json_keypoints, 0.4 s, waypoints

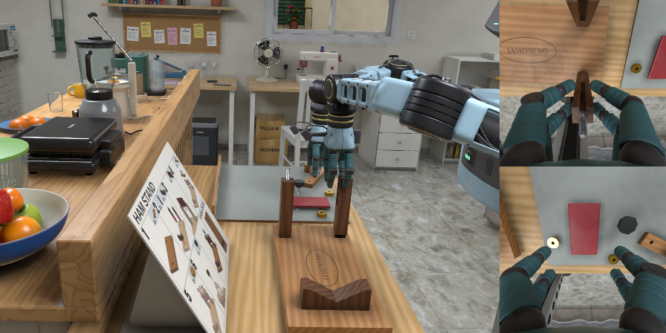R 436 -304 133, 0 0 -100, 3 -100 0, 84, tips 19 -50 131, 19 50 131, -19 49 131, -19 -49 131. L 428 -62 184, -3 0 -100, 1 -100 0, 18, tips 19 17 131, 19 -17 131, -19 -20 132, -19 20 132. Base. Camera 646 1018 573, -1 -95 -32, -100 0 3
{"right": {"points": [436.1, -304.4, 252.9, 434.5, -252.2, 133.0, 437.4, -355.9, 132.7], "thumb": [18.9, -50.1, 131.1], "index": [18.6, 49.9, 131.0], "middle": [-18.6, 49.5, 131.3], "ring": [-18.6, -49.4, 131.3]}, "left": {"points": [431.8, -62.2, 303.6, 428.6, -81.4, 183.6, 428.1, -43.2, 183.6], "thumb": [18.6, 17.1, 130.7], "index": [18.6, -17.2, 131.2], "middle": [-18.6, -19.6, 131.7], "ring": [-18.6, 19.7, 131.7]}, "base": [0.0, 0.0, 0.000]}

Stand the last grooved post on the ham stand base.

{"right": {"points": [436.4, -304.3, 252.8, 434.7, -252.0, 133.0, 437.6, -355.9, 132.6], "thumb": [18.9, -50.2, 131.1], "index": [18.6, 50.0, 131.6], "middle": [-18.6, 49.8, 131.3], "ring": [-18.6, -49.8, 131.2]}, "left": {"points": [431.6, -62.4, 289.2, 428.4, -81.4, 169.2, 427.9, -43.5, 169.2], "thumb": [18.6, 16.8, 130.4], "index": [18.6, -17.4, 130.7], "middle": [-18.6, 18.3, 109.7], "ring": [-18.6, -18.2, 109.7]}, "base": [-0.1, 0.0, 0.000]}
